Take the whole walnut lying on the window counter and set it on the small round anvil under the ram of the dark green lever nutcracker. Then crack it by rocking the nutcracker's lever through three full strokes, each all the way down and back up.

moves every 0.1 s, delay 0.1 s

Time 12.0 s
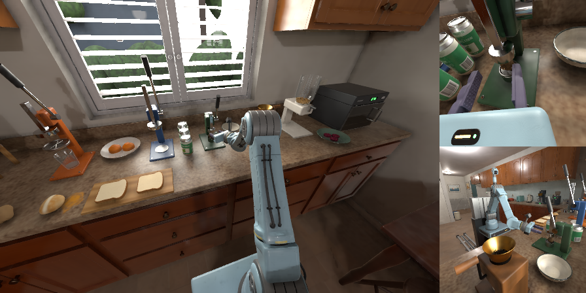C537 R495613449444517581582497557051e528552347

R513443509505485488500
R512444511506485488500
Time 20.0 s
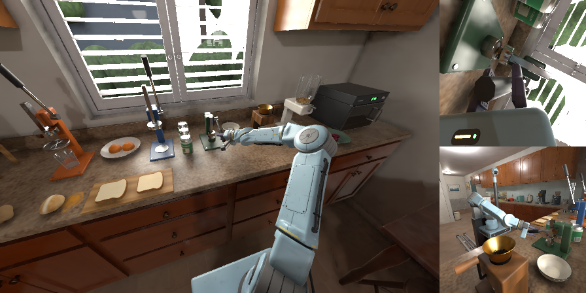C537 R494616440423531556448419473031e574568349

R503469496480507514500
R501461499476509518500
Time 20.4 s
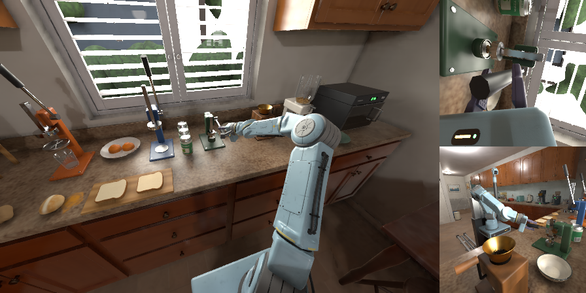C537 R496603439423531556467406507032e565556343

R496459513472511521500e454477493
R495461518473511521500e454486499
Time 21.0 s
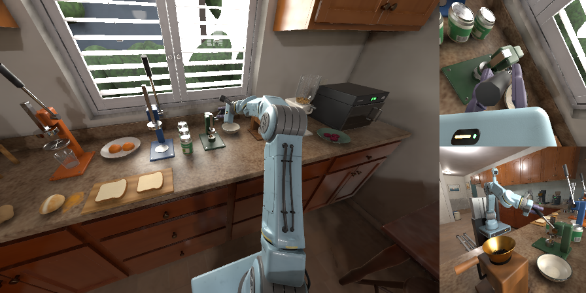C537 R495579451423532556517426565032e539547342

R490481532475510519500e475528526
R491486529479509516500e486531527
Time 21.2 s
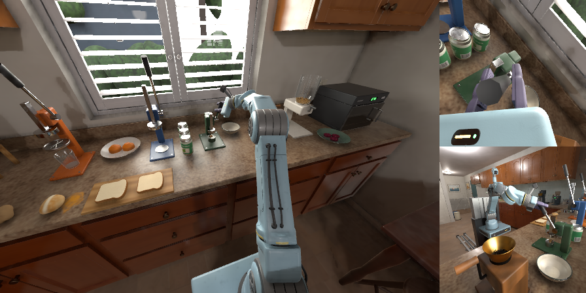C537 R493575457423532555532445577031e532552347

R494492523484507513500e493528522
R495496517489505510500
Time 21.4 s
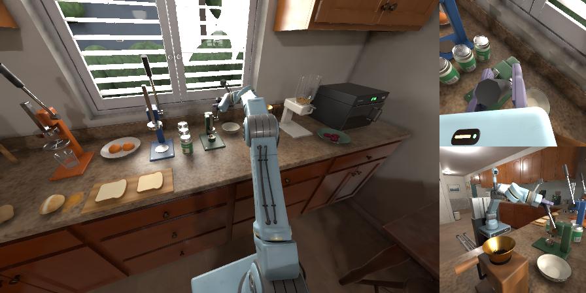C537 R492572463423532555542461582032e528558353

R498499510495503505500
R500500503499501501500
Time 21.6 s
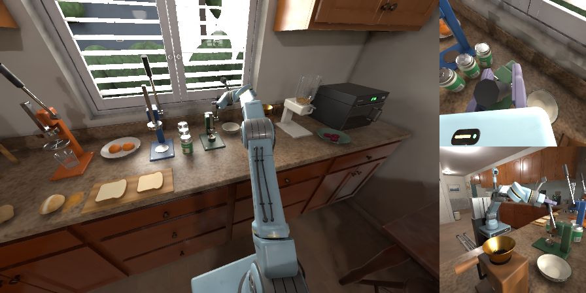C537 R491571466423531555547470583032e528563357

R502501496505499497500
R504503489510497493500
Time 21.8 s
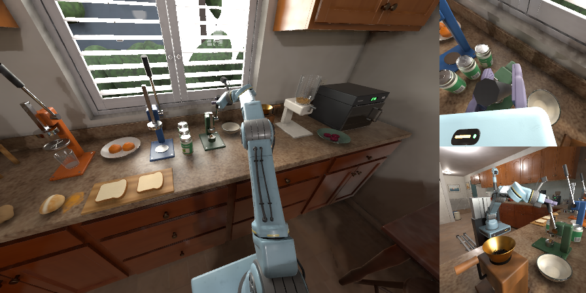C537 R491571466423531555547469583031e528564357

R506506481515494489500
R506510475519493486500
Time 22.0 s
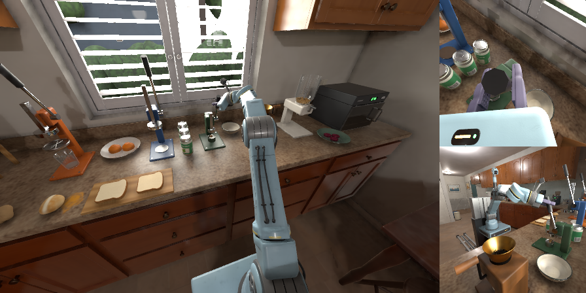C537 R492572463423531556542459581030e528561354

R506516471523491483500e518471474
R505519470524490482500e526476476
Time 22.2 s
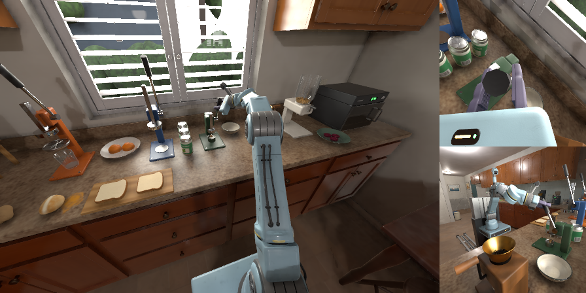C537 R493574459423531556535447577030e529554349

R504525471526489480500e531482480
R502529473527489479500e535489485
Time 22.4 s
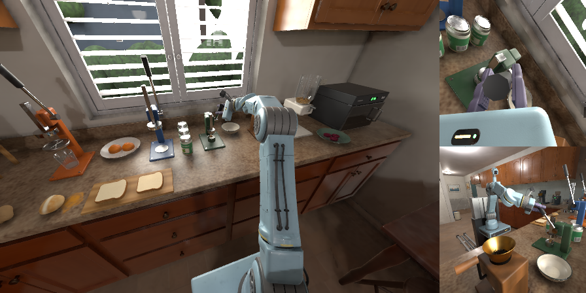C537 R495579451423530556518426565030e535549344

R501534475528489479500e539497490
R500538479528489479500e543507497
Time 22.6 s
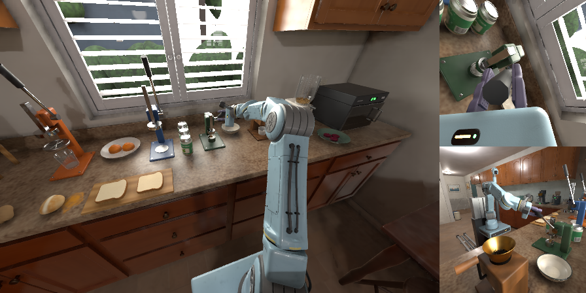C537 R495586445423531556500412548030e542547341

R498540484527489479500e545517504
R497540490526489480500e539523510
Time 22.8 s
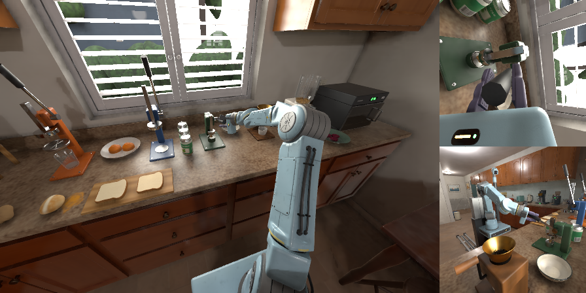C537 R496594441423531556483405528030e552548340

R497541495526489480500e531526514
R496539499524490481500
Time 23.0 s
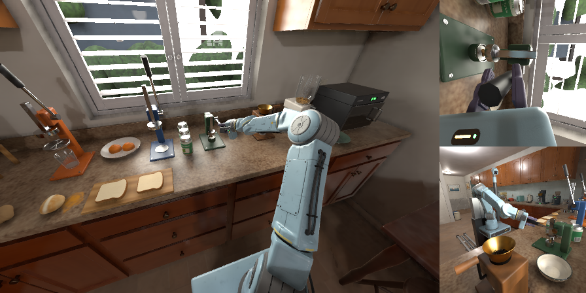C537 R495602439423531556467406507030e561552341

R497536503522491483500
R498529504518493487500
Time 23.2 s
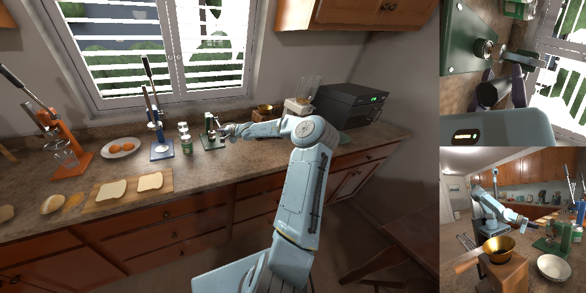C537 R494610439423531555455412487030e567558345

R499521504513495490500
R499512503508497494500
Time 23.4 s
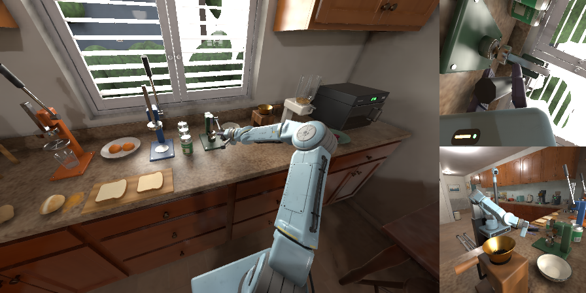C537 R494616439423531555448418474030e570564348

hold
R501498500497502502500
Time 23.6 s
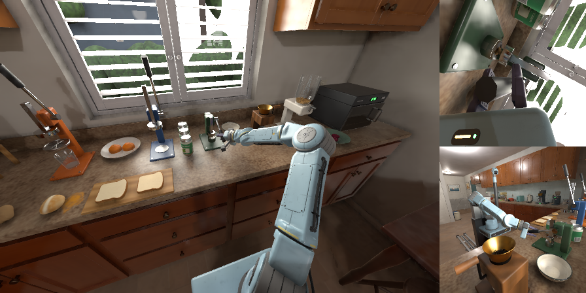C537 R493617440423531555446422468030e572567349

R502491499492504505500
R503480497487505510500
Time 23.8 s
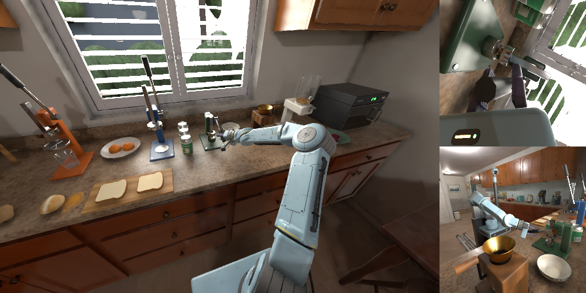C537 R494617440423531556447420472030e572567349

R503471496482507514500
R502465498478509516500
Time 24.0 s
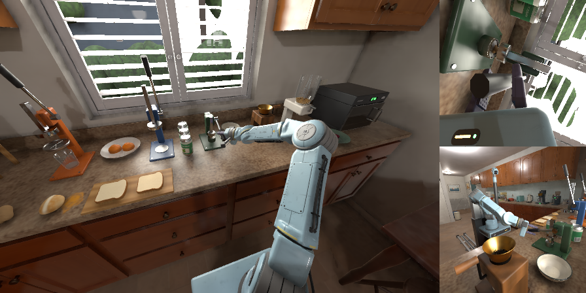C537 R495612439423531556453413484032e570563347

R500460501475510518500
R498458506473510520500e462472487
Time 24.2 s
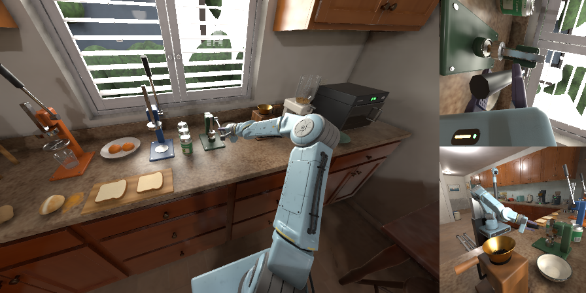C537 R496605439423532556464407503033e565556343

R497458512472511522500e454477491
R495457516471512522500e452484496
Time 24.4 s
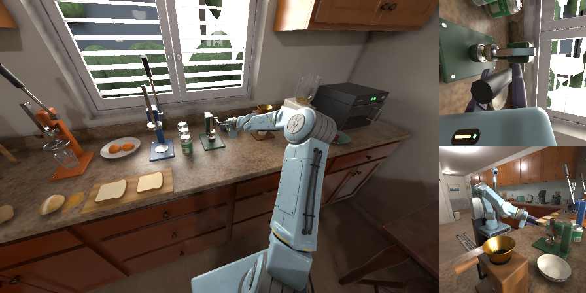C537 R496596441423532555479405524032e558550341

R494460521471512522500e455494503
R492465525473511521500e460503510
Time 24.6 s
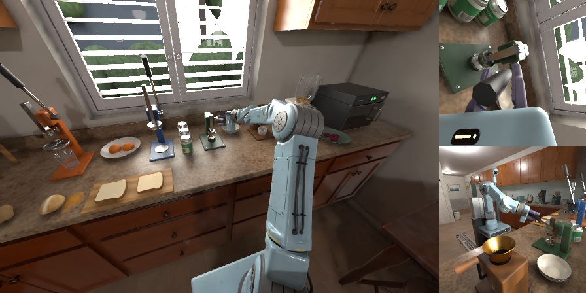C537 R496587444423532556497412546032e548546340

R491470528474511520500e466511516
R490474531474511520500e475519521
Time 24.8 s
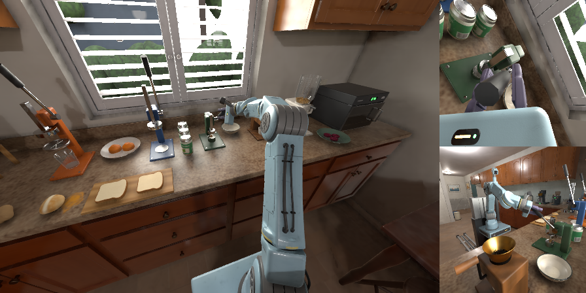C537 R495581449423532555514423563032e539547341

R491480531475510519500e483525525
R492486530478509517500
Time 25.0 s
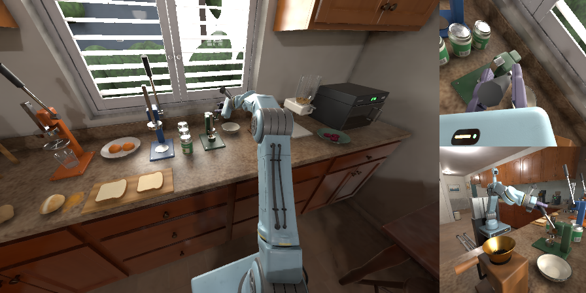C537 R493575456423532555529441575032e534551346

R493490526482508514500
R495494520487506511500
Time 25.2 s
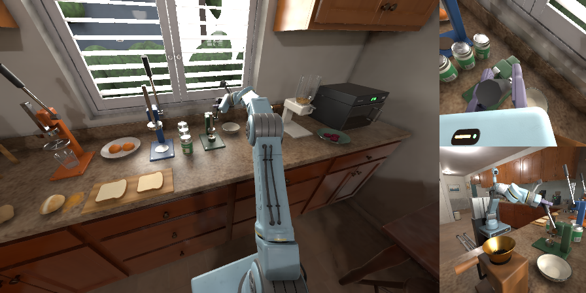C537 R492573462423532555540458581032e531557352

R497497513492504507500
R499499506497502503500
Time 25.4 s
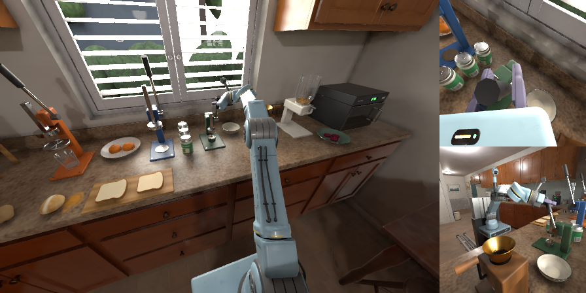C537 R491572466423531555546468583032e530563356

R500500502
hold
